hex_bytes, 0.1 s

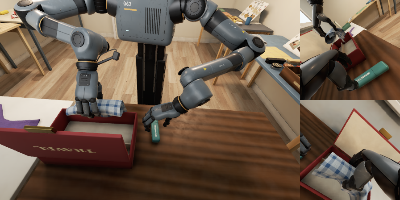R -177 382 357, 1 100 10, -4 10 -99, 45, tips 16 12 124, 26 72 124, 6 74 124, -15 74 121. L 45 485 368, -11 99 0, 99 11 5, 56, tips 17 -10 124, 27 -83 124, 6 -83 124, -16 -83 121. Base. Camera 582, 2 69 73, 100 -3 0

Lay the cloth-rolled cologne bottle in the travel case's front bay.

7EF8378497887EF801AF48008008008008008008008008008008008008008008008008008006A2800800800800800800800800800800800800800800800
